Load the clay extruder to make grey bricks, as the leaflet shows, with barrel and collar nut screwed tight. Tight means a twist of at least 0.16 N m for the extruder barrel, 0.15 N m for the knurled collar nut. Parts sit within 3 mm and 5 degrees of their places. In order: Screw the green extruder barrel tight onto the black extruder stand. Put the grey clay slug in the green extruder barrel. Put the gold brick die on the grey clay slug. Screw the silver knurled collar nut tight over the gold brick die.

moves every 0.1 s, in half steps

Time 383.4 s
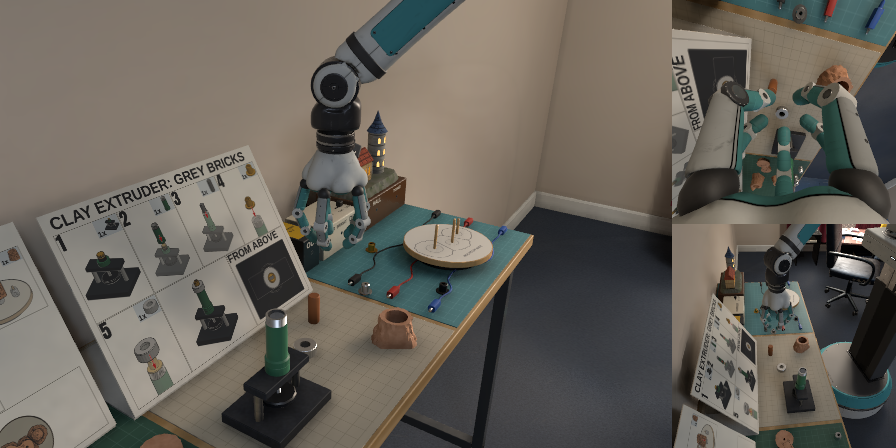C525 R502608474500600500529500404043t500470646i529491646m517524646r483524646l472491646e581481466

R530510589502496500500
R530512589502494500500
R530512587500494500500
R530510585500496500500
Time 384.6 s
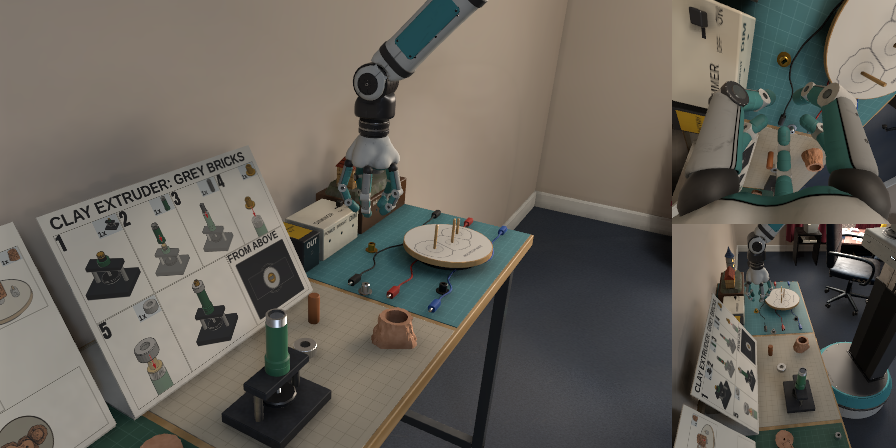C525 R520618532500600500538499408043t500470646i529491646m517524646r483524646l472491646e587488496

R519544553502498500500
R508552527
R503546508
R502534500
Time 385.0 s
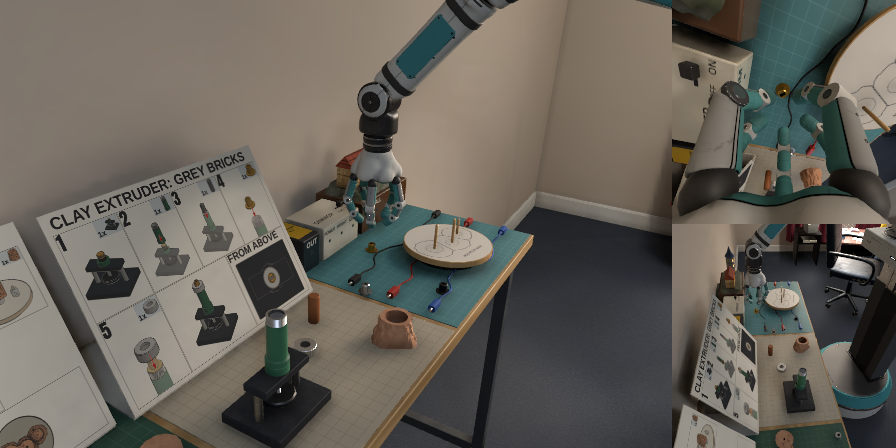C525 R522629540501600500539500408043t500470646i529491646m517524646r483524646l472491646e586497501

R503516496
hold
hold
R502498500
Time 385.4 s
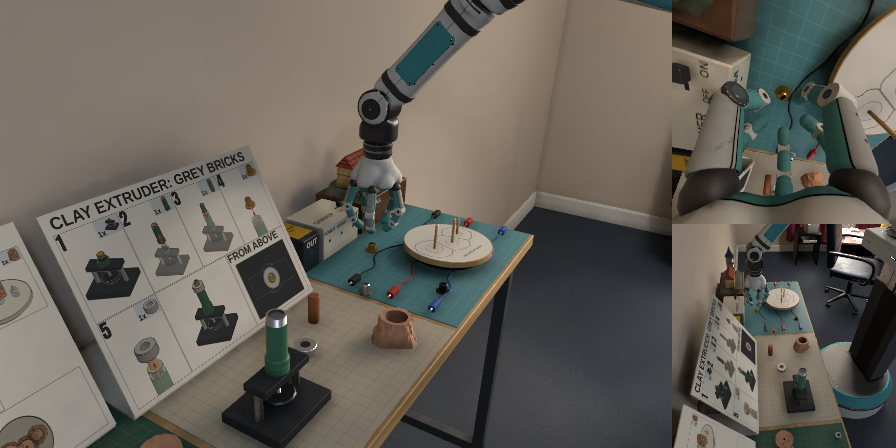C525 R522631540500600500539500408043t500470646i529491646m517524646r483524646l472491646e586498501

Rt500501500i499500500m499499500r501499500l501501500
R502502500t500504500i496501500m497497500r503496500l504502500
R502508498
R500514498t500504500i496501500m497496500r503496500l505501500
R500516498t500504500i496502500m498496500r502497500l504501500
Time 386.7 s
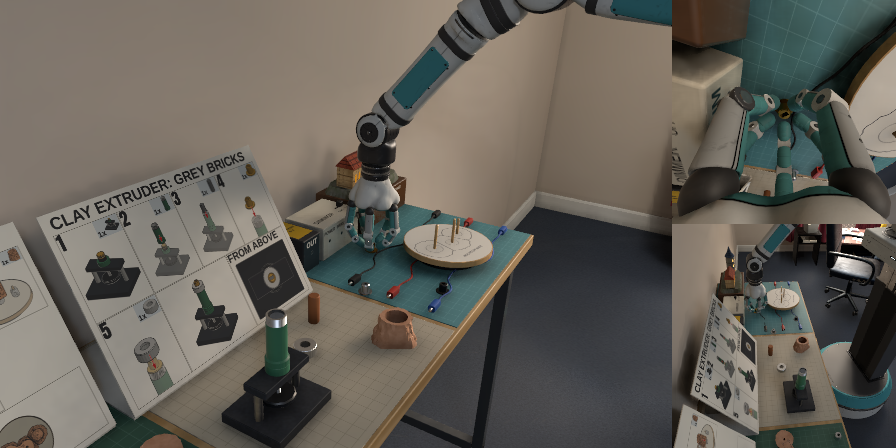C525 R522643539500600500539500408024t500478646i520494645m511516645r489516646l481494645e584508502

Rr498502501
hold
R502498500
Rm500501500
hold
R502500500
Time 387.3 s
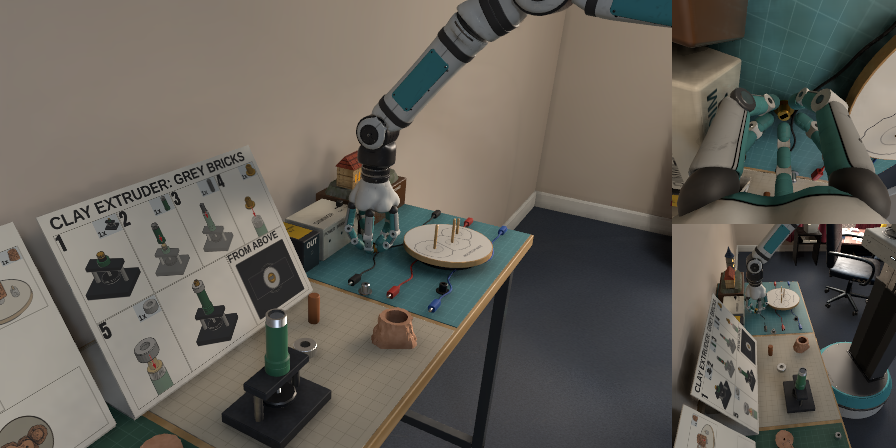C525 R522644539500600500539500408028t500478647i521493647m513518646r487517647l479493647e584508502

R502502500
hold
hold
hold
Rt500504500i496501500m498497500r502497500l504501500
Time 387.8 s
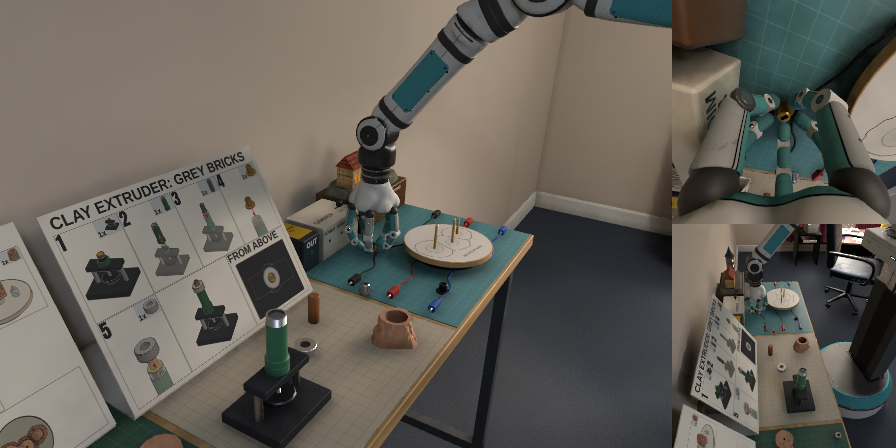C525 R522644539500600500539500408028t500478647i521493647m513518646r487517647l479493647e584509502

Rt500505500i495502500m497496500r503496500l505502500
Rt500505500i495502500r503496500l505502500
Rt500505500i495502500m497496500r504496500l506502500
Rt500505500i495502500m497496500r503496500l506502500
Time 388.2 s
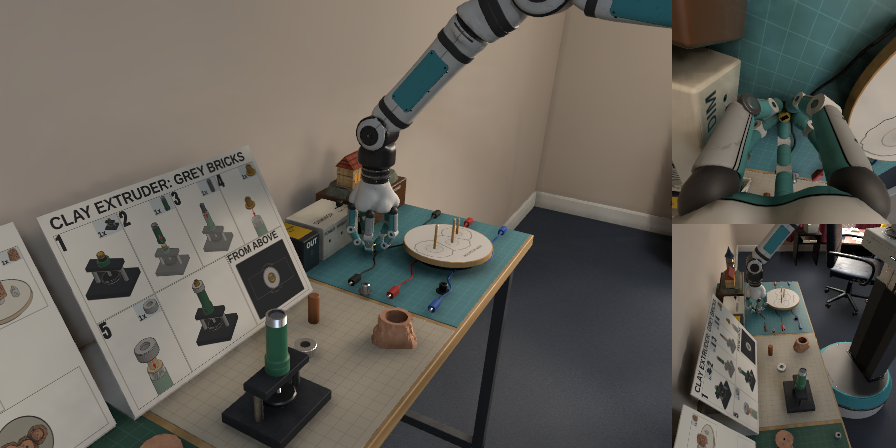C525 R522644539500600500539500408017t500484647i516495647m510514647r490513647l484495647e584509502

Rt500505500i494502500m497496500r503495500l506502500
Rt500502500i496501500r504495500
Rt500503498i495502497m497496497r503496497l505502497
Rt500507495i490503493m494492494r506492493l510503493
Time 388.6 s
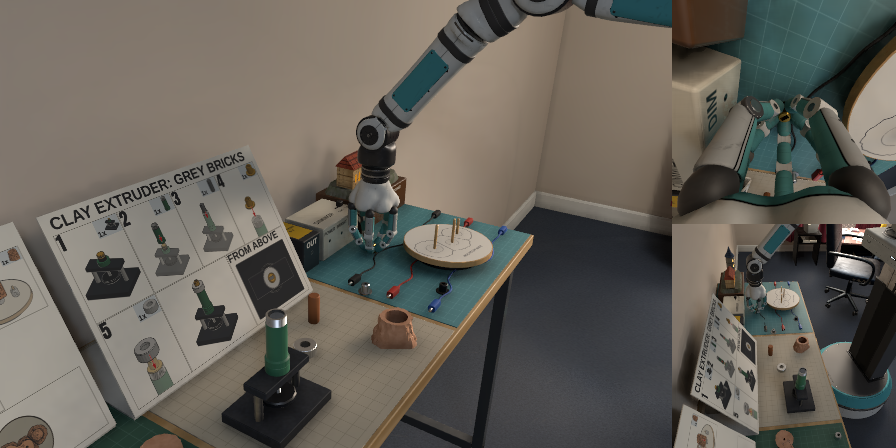C525 R522644539500600500539500408013t500486647i514495648m509512647r492511648l487496648e584509502

Rt500510494i486504491m492489492r508489491l514504491
Rt500509495
hold
hold
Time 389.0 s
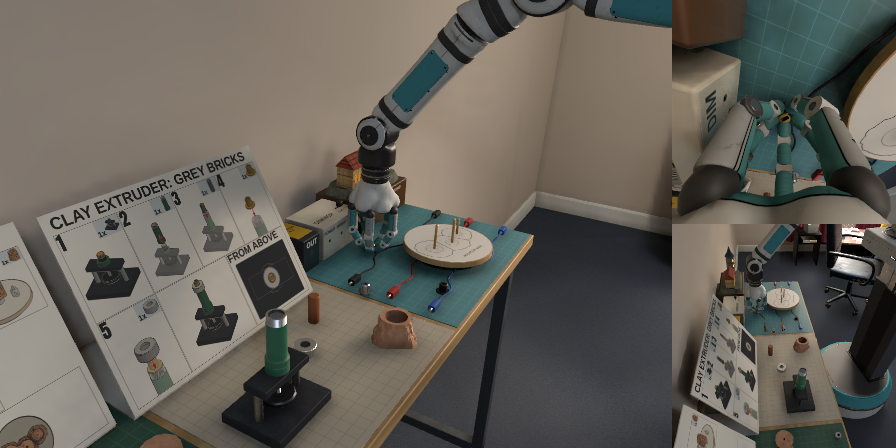C525 R522644539500600500539500408011t500487646i514495647m508512647r492511647l487496647e584509502

R504488501l513504492
R504474501
R500456500
R500442500
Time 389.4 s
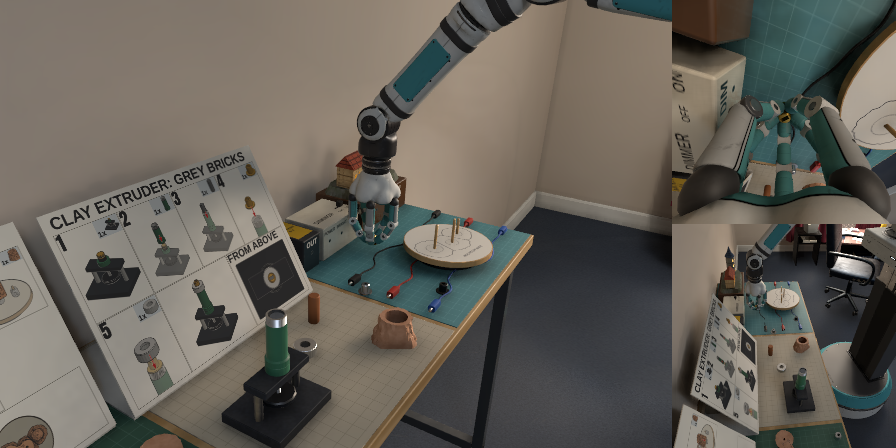C525 R522637539500600500539500408011t500487646i514495647m508512647r492511647l487496647e585504502

R501424496
R499414490500498500500
R492420469500494500500
R485434447500492498500
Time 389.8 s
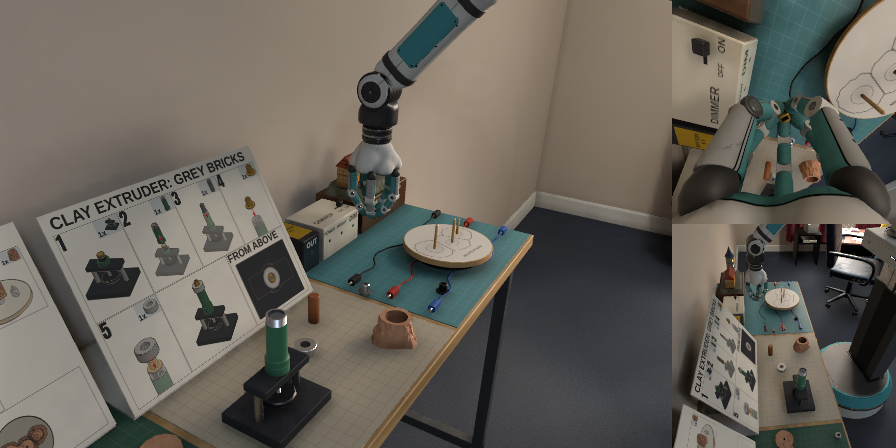C525 R521621535499600501542501409011t500487646i514495647m508512647r492511647l487496647e587491498

R479450432500490498500
R478460424498488500500
R479464420498486500500
R479462420500486500500
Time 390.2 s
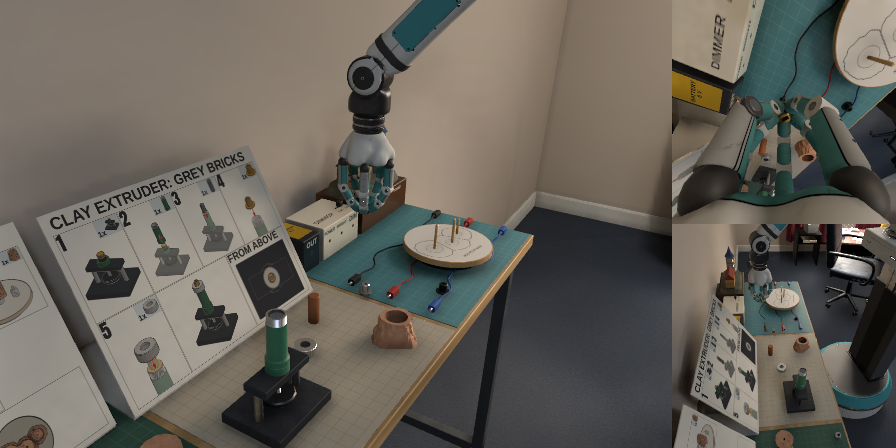C525 R516613520500600500549500413011t500487646i514495647m508512647r492511647l487496647e587483489

R479462420500488500500
R477464420498488500500
R475468420498488500500
R475470420500488500500
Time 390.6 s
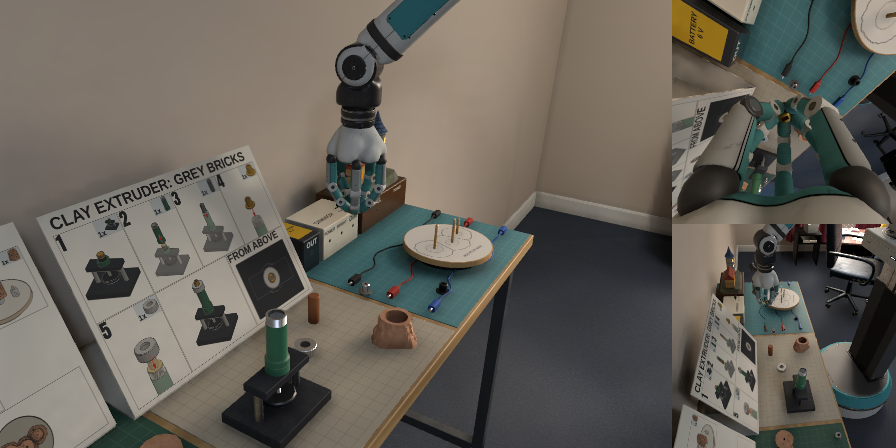C525 R510605500500600500558500419011t500487646i514495647m508512647r492511647l487496647e586478479

R477472418500486500500
R477474418498486500500
R477478420498488500500
R475480420500488500500m494490494
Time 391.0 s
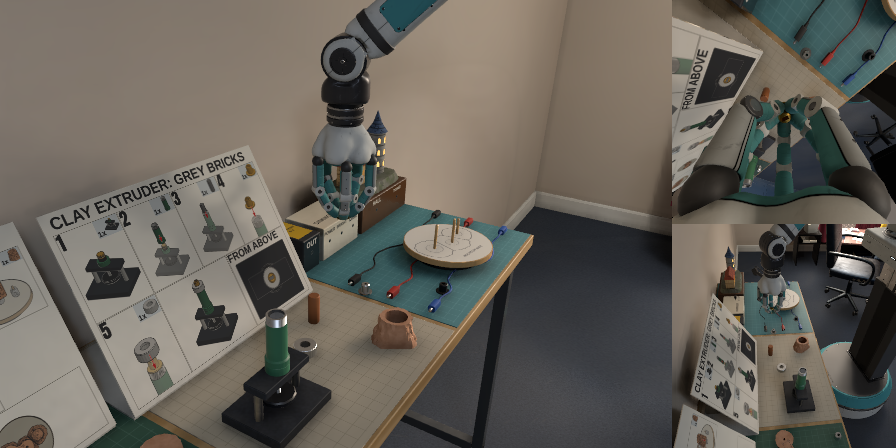C525 R504600482500600500566500425011t500487646i514495647m508512647r492511647l487496647e585476470

R475482418500486502500
R478486416498486500500
R480486414498486500500
R480488414500486500500
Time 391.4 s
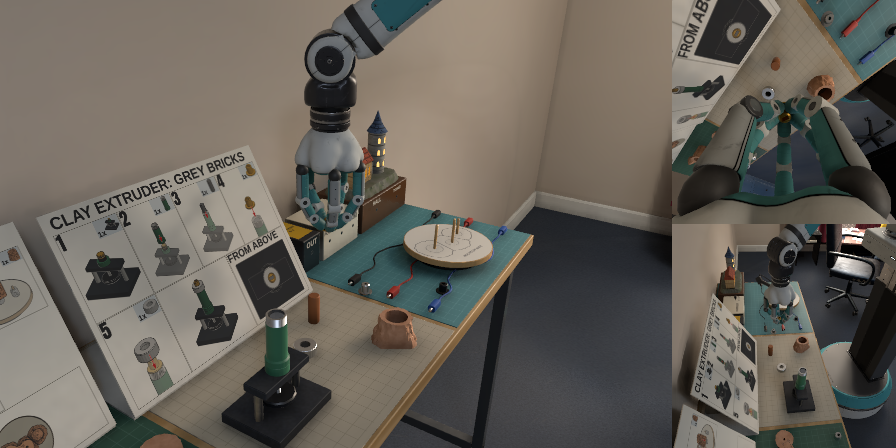C525 R498597462500600500574500432011t500487646i514495647m508512647r492511647l487496647e583477461

R478488414500488500500
R478490416500488502500
R477490418498486502500
R475490418498486500500
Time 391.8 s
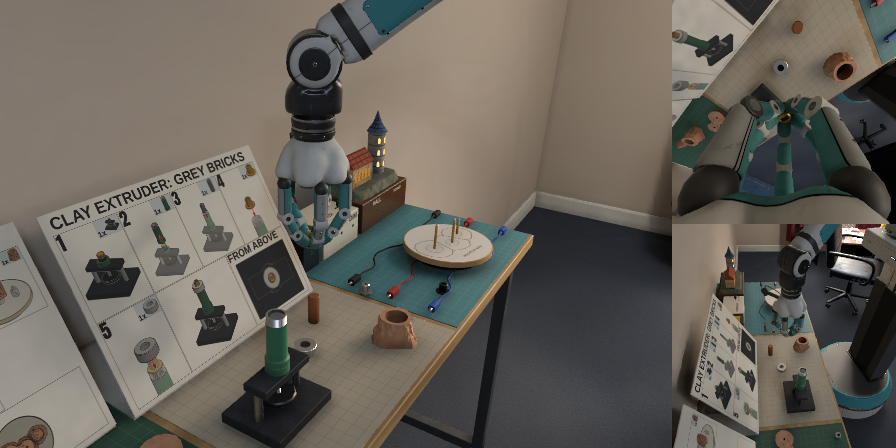C525 R493595446500600500579500439011t500487646i514495647m508512647r492511647l487496647e581480452

R476490416500486500500
R476490416500486500500
R476488416500486502500
R477490420498488502500
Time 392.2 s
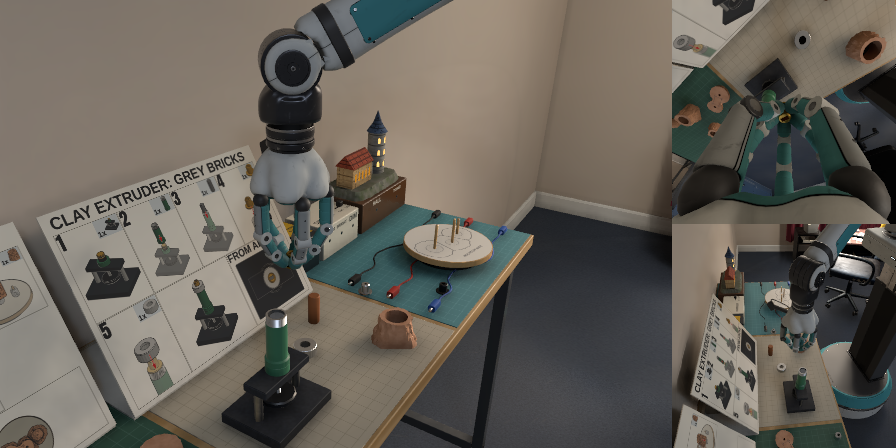C525 R486593424500600501586500449011t500487646i514495647m508512647r492511647l487496647e579488443

R482494429498490500500
R484500441500492500500
R491508462
R498516484498498502500
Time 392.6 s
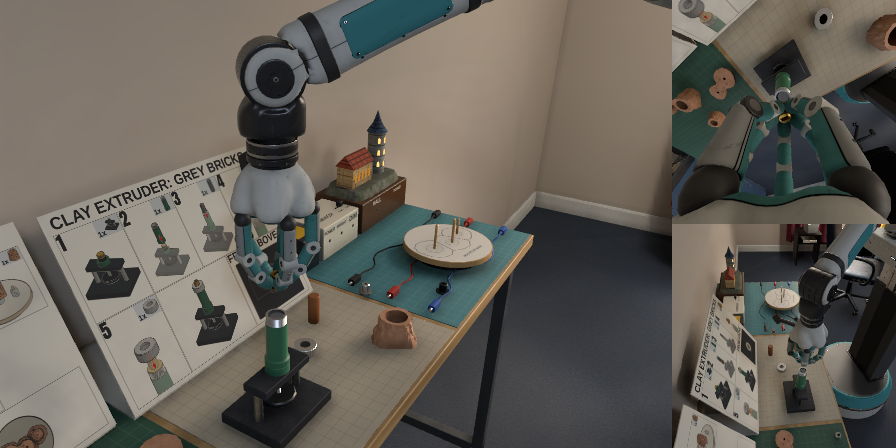C525 R483595413500600501588500453011t500487646i514495647m508512647r492511647l487496647e577497437

R500510498498498502500
R504502503
hold
hold
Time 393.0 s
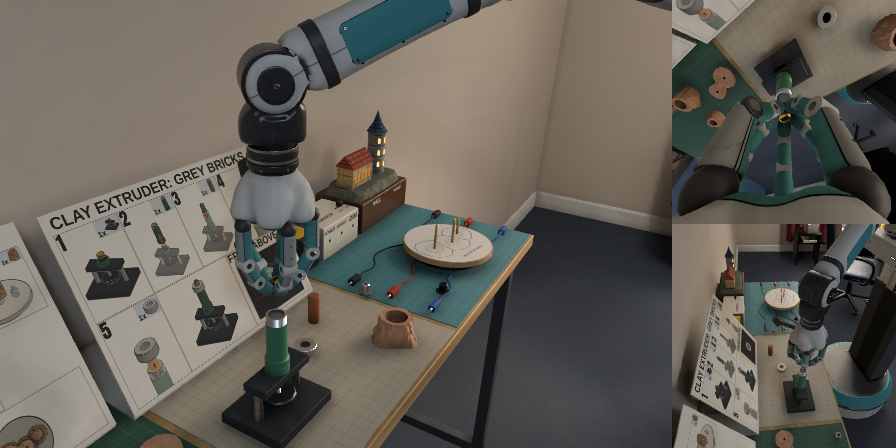C525 R483596413500600500589500454011t500487646i514495647m508512647r492511647l487496647e576498436

R502502498
R502508498
R502512500
R502514500
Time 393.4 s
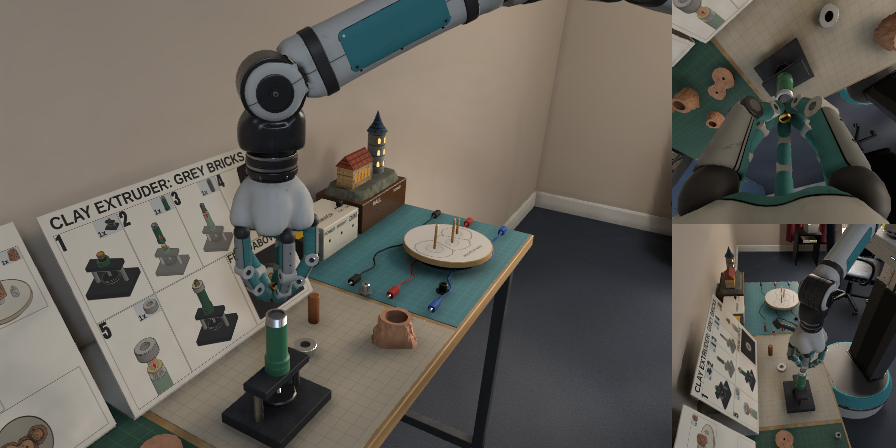C525 R483598413500600500589500454011t500487646i514495647m508512647r492511647l487496647e576499436

R504516501
R504514501
R504512503
R504510503
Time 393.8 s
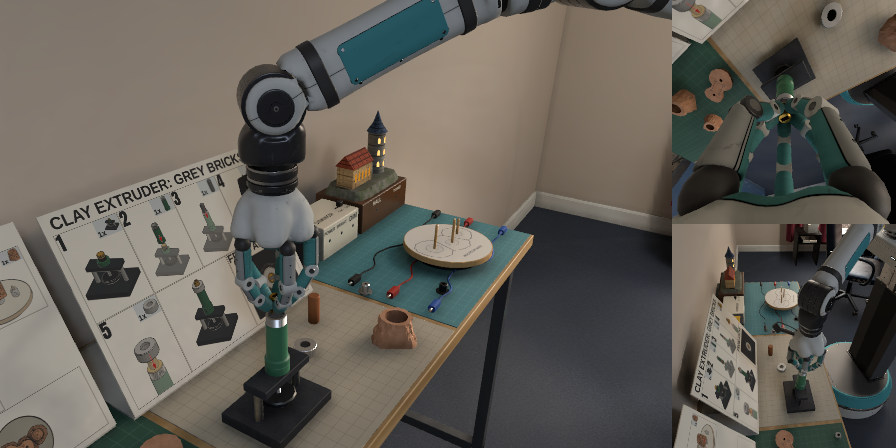C525 R483602413500600500589500454011t500487646i514495647m508512647r492511647l487496647e575501436

R504508503
R502506502
R502504502
R504502501
